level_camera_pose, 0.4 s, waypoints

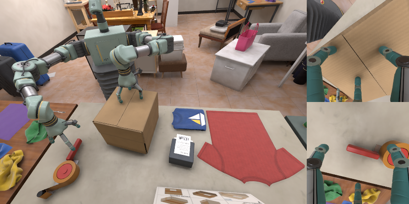R -515 639 385, 0 100 0, -32 0 -95, 142, tips 0 -82 146, 71 41 146, -71 41 147. L -165 513 572, -1 100 0, 95 1 -31, 111, tips 0 63 147, 55 -32 146, -55 -32 147. Base. Camera 1561, -5 71 70, 100 7 0
R371660346500600500468500405142t500500500i500500500m500500500 L459628393499600500595501469111t500500500i500500500m500500500 B500500500

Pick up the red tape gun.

R371662348500600500470500405142m500500499 L459630393499600501595501469113t500501500i500500499m499499500
